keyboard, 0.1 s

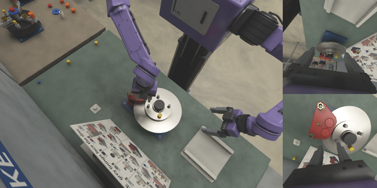R 41 692 320, 0 100 -1, 99 0 -15, 44. L 320 689 219, -56 77 33, -51 0 -86, 94. Base. Camera 888, 4 90 44, 100 -5 0

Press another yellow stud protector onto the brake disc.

R> a15 f1 w11 e2 x3
